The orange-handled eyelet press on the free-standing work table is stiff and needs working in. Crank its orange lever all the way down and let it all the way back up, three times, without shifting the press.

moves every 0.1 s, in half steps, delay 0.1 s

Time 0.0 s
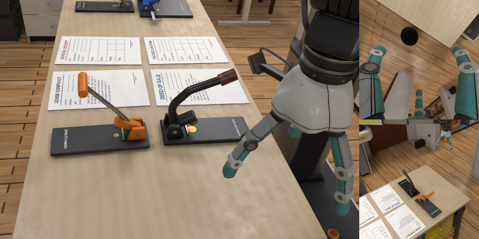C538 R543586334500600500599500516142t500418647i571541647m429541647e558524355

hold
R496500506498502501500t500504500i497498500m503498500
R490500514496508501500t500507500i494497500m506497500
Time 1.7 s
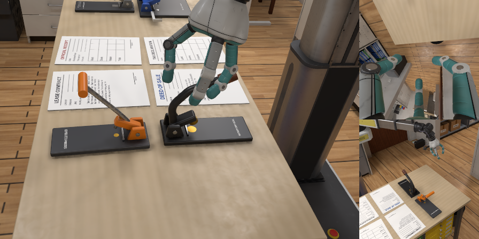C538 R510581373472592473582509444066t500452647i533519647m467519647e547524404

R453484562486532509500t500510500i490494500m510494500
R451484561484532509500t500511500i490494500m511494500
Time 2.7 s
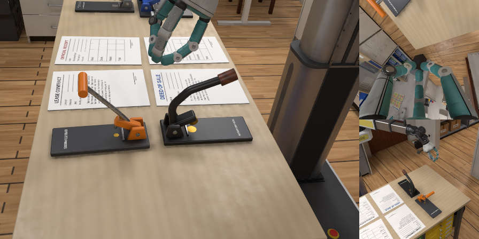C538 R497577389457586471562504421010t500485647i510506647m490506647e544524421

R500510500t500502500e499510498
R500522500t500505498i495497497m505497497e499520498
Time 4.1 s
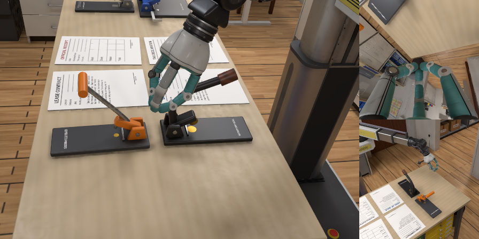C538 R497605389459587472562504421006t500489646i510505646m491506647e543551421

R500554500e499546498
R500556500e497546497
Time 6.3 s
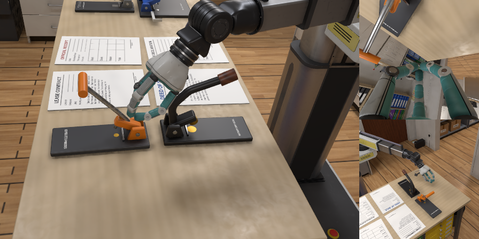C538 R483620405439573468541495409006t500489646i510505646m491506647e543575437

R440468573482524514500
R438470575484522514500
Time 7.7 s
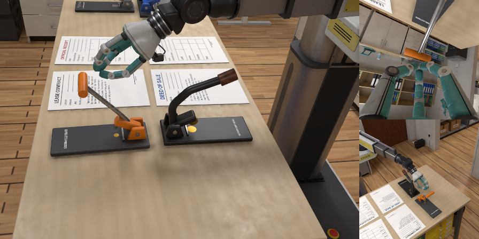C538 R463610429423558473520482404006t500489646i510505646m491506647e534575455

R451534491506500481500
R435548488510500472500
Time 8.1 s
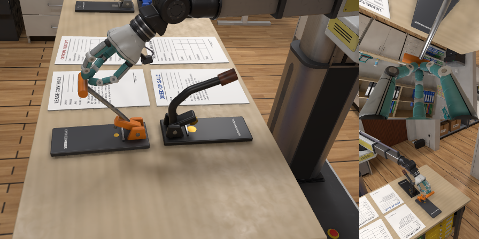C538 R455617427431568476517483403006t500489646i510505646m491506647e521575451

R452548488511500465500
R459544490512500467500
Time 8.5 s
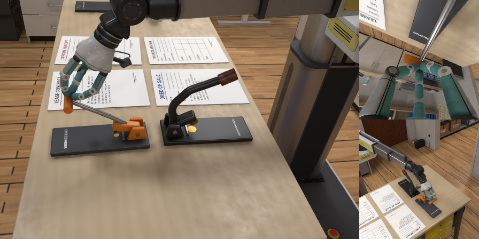C538 R445627425450585483514488402005t500490646i510505646m491506647e499575445

R482524496508500474500t500498502
R491514497505500484500t500497502
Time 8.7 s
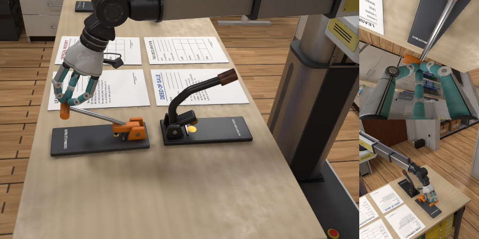C538 R442631425460591486513491401005t500491645i510505646m491506647e490575442

hold
R499502498501500496500t500496502
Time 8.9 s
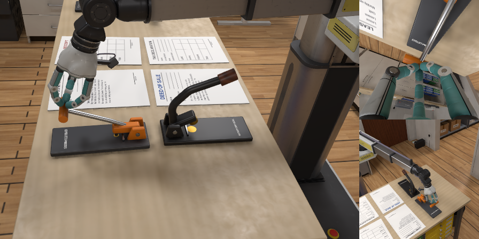C538 R441632425466593488512492401005t500491646i510505646m491506647e486575441

Rt500495502
hold
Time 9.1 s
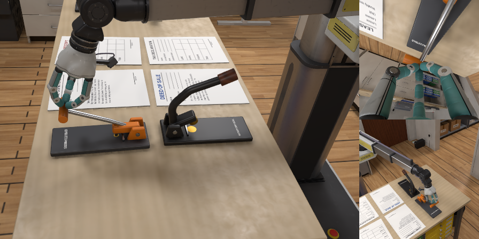C538 R441633425467594489512492401004t500491646i510505646m491506647e485575440

R501500497499500503500t500494503
R504496499497500509500
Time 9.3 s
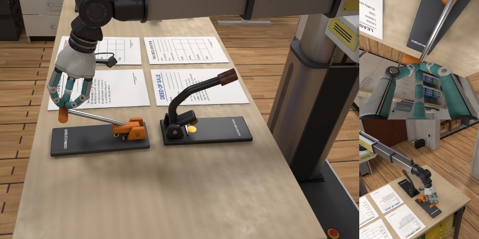C538 R441633425468594489512492401005t500491645i510505646m491506647e484575440

R509488501495500516500t500494503
R518476504492500526500
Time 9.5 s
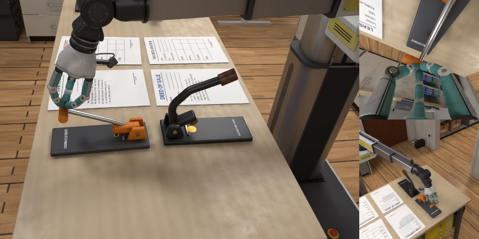C538 R441632424466593488512492401005t500490646i510505646m491506647e486575440

R527466506488500533500
R537458509485498539500
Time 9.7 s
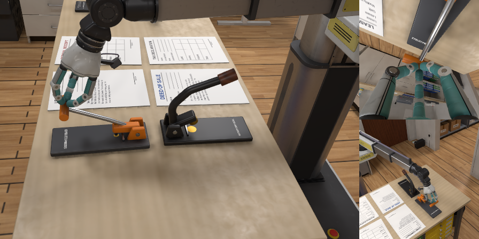C538 R443630425458590486513490401006t500489647i510505646m491506647e492575442

R544452511485498539500
R557448513486500540500
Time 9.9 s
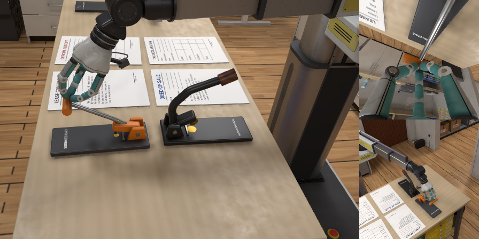C538 R446626425447583481515487402006t500489647i510505646m491506647e502575446

R563444513487500538500
R556454511490500528500
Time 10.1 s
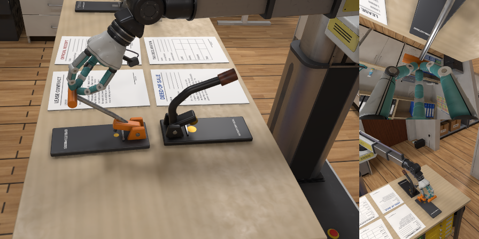C538 R451621426437574478517485403007t500488647i510505646m491506647e514575449

R537468509494500519500
R509492501497500505500t500499500
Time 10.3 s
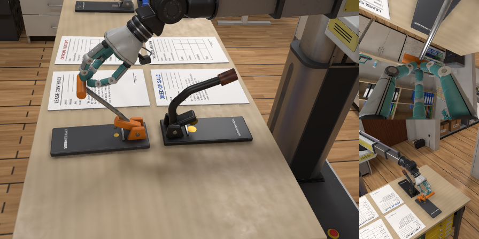C538 R457615428429566475518483403008t500486648i510505646m491506647e524575452

R484510497502500493500t500503498
R459530490506500481500t500504498
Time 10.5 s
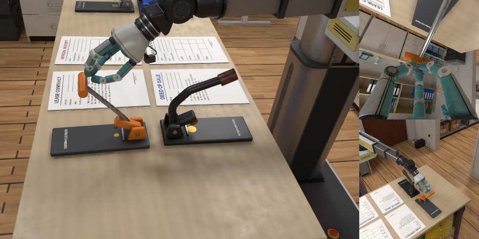C538 R458614428427564474519483403009t500485648i510505646m491506647e527575453

R446542488508500474500
R446546488511500469500
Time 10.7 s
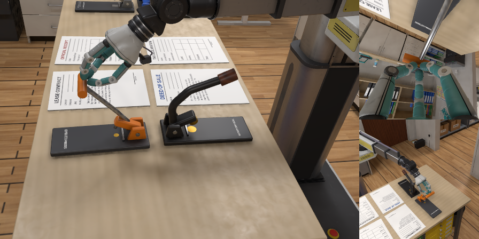C538 R455617427431568476518484403007t500488647i510505646m491506647e521575451

R452544488511500469500
R461542490511500469500
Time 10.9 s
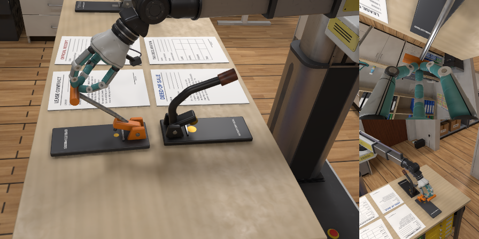C538 R449622426439576478516485402006t500490646i510505646m491506647e511575448

R468538492511500469500
R472534492510500467500t500499501
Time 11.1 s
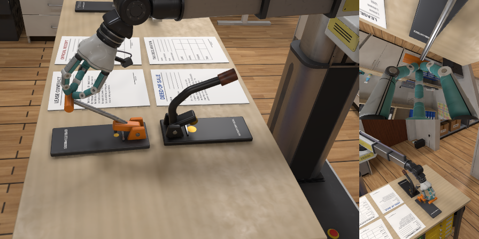C538 R445626425447583482514487402005t500490646i510505646m491506647e501575446

R477528493511500469500
R484522495509500476500t500498502
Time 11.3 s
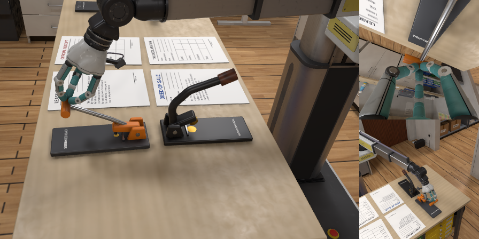C538 R443630425457589485513490401005t500491646i510505646m491506647e493575443

R492514496506500485500t500497502
R497506499502500493500
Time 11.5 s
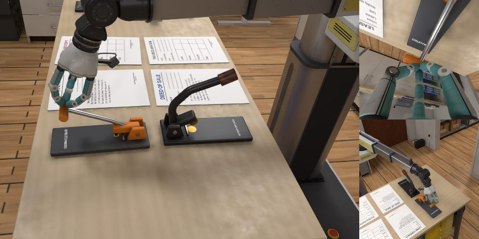C538 R441632425466593488512492401005t500491646i510505646m491506647e486575441

hold
Rt500495503
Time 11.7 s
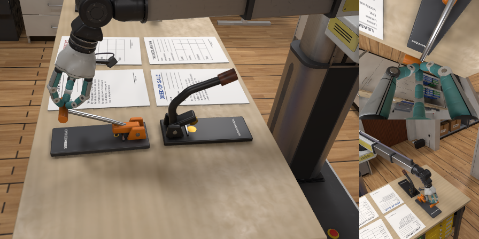C538 R441633425468594489512493401004t500492645i510505646m491506647e484575440

R499502496t500494503
Rt500493503
R501498497497498505500
R506492498496498512500t500492504
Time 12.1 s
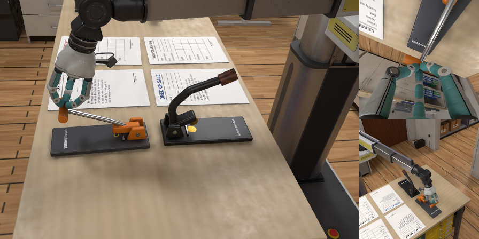C538 R441633425468594490512493401004t500492645i510505646m491506647e484575440

R513482502492500521500
R518474504490500527500t500493503
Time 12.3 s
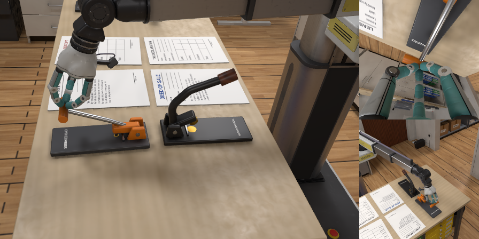C538 R442632424465593488513492401005t500490646i510505646m491506647e487575441

R525468506489500529500
R528464508487500532500
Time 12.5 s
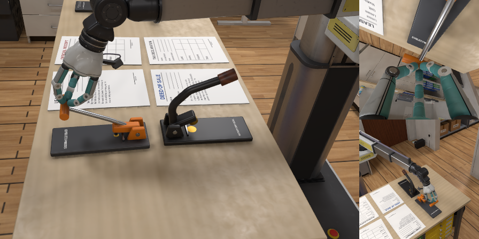C538 R443630424456589485513490401006t500489647i510505646m491506647e494575443

R537460509488500533500
R542458511488500533500
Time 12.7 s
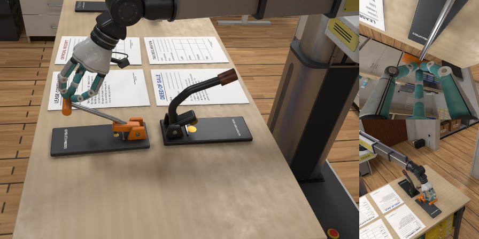C538 R446626425447583482515487402007t500487647i510505646m491506647e502575445

R552456510489500531500t500497501
R556454511489500531500t500498501
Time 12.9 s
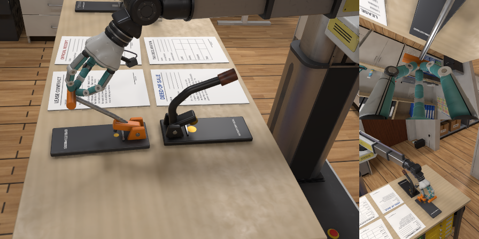C538 R450622426438576478516485402008t500486648i510505646m491506647e511575448

R547462510491500524500
R532474508494500515500t500501500
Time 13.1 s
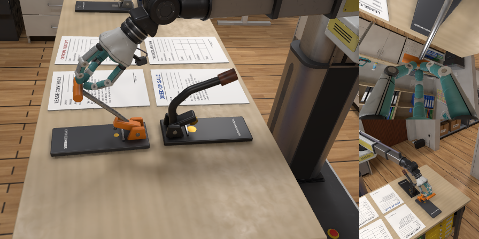C538 R455617427431568476518483403008t500485648i510505646m491506647e521575451

R504496501499500503500t500502499
R482512496504500492500t500504498
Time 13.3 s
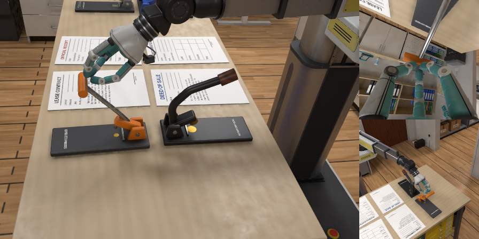C538 R458614428427563474518482403009t500485648i510505646m491506647e527575453

R459530490506500481500
R446540490510500473500
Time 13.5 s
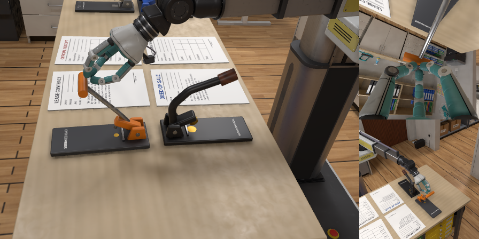C538 R457615428428565475518483403007t500487647i510505646m491506647e525575452

R446544488511500469500
R452544488510500467500
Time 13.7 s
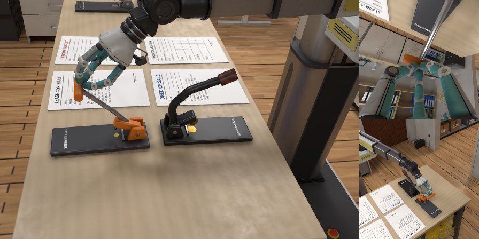C538 R452619427434572477517484403006t500489646i510505646m491506647e516575450

R461540490510500467500
R465538490510500467500t500499501
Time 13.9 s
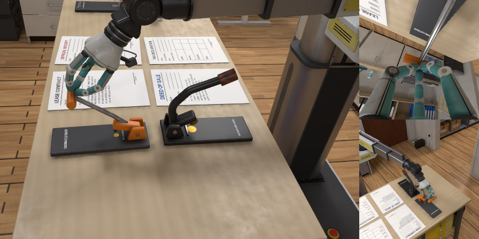C538 R447624426443580480515486402005t500490646i510505646m491506647e506575447

R472534492512500467500
R477530493511498469500
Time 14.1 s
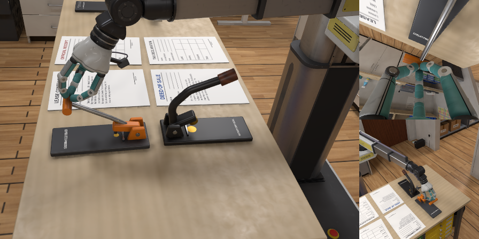C538 R444628425452586483513488402005t500490646i510505646m491506647e497575444

R485520494509498476500t500498501
R492514496506500485500
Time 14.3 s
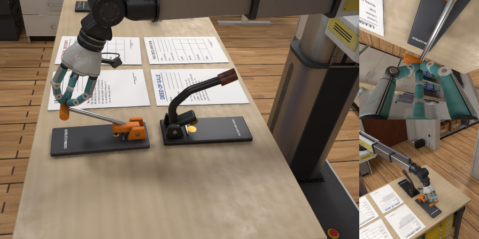C538 R442631425462592487513491401005t500491646i510505646m491506647e489575442

R497506497502500493500t500497502
Rt500496502
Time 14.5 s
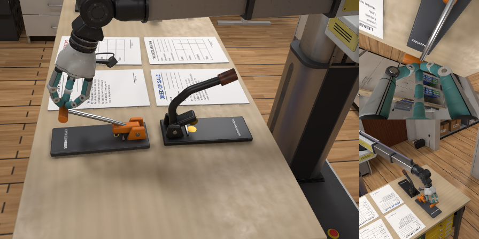C538 R441633425468594489512493401005t500491645i510505646m491506647e485575440

Rt500495503
hold
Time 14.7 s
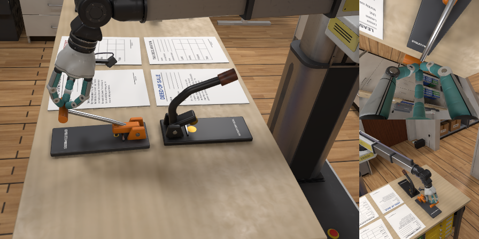C538 R441633425468594489512493401004t500492645i510505646m491506647e484575440

Rt500494503
R503498497497500505500t500493504
R508490499494500515500
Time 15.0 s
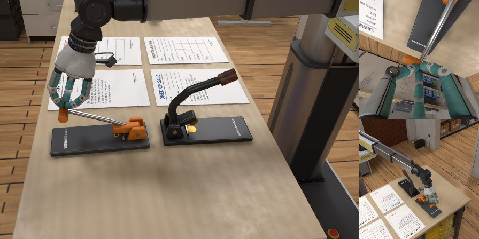C538 R441633425468594489512493401004t500492645i510505646m491506647e484575440

R516478503489500525500t500493504
R525468506487500532500t500494503
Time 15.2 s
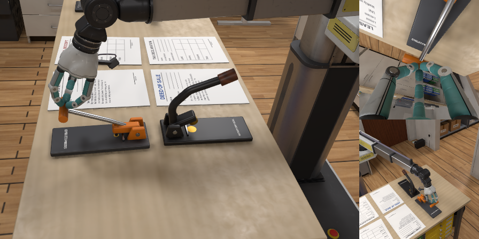C538 R442632424462592487513491401006t500489647i510505646m491506647e487575441

R532460508487500536500
R539456508487500538500t500495502
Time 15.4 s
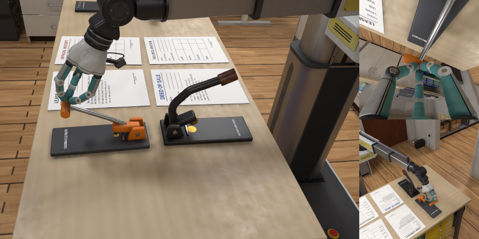C538 R445628425452586483514488402006t500488648i510505646m491506647e495575443

R550452511487500538500
R560448516487500538500t500495501i501501500m499500500
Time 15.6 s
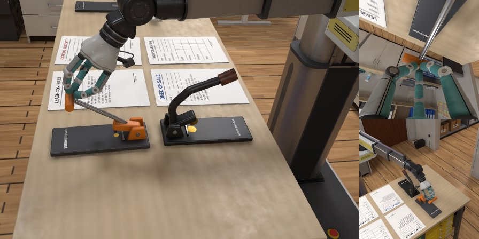C538 R448623426441578479516486402007t500487648i510505646m491506647e505575446

R569446525487500536500t500492500i504503500m496502500
R573448541488502533500t500488499i507504500m493504500
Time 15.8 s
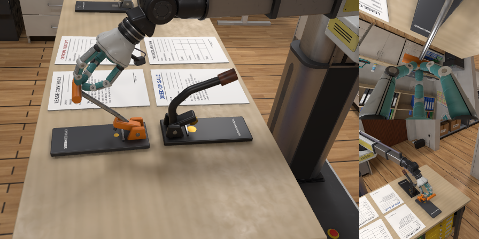C538 R454617427432569476517484403009t500486648i510505646m490506647e517575450

R558466567492506521500t500486499i509505500m491505500
R538488589498510507500t500492498i510506500m490506500
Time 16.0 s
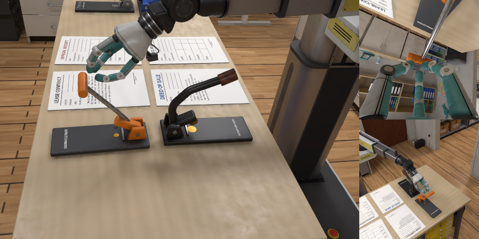C538 R461612432425561475518482403020t500478648i514508646m486508646e529575455

R516512600502512493500t500494499i510506500m489506500
R506528601505514484500t500494499i510506500m489506500
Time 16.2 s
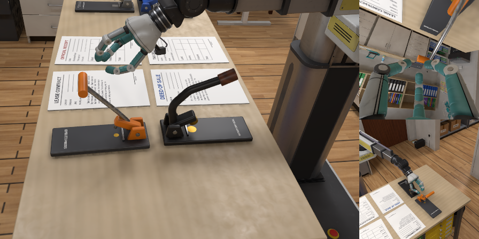C538 R464612442423560477514482403033t500472647i520511646m481511646e535575462

R500538601507514477500t500492500i511506500m489506500
R500544601506514473500t500490500i511506500m489506500
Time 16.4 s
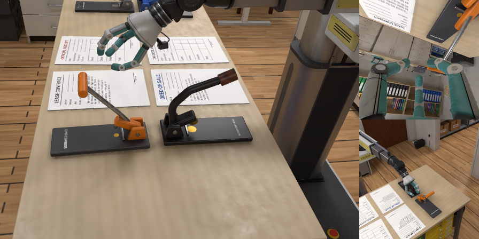C538 R465615453427566482509483402044t500468646i525515646m474515646e535575469

R499546599506512468500t500489500i511506500m490506500
R500544595506512466500t500489500i510506500m490506500
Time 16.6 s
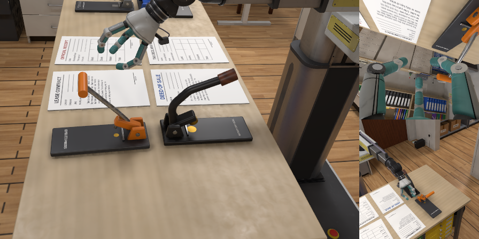C538 R465620464433573487502484401058t500462646i532518646m468518646e531575475

R500532571506510473500t500489500i510506500m490506500
R500520544503506482500t500492500i508505500m492505500
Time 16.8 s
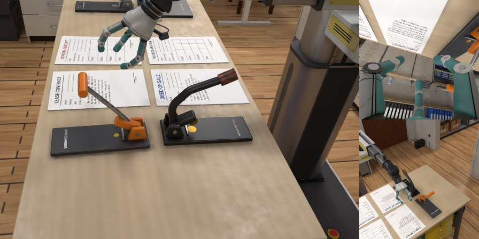C538 R465625473442581491497486401072t500455646i538522646m462522646e527575482

R500510519501502491500
hold
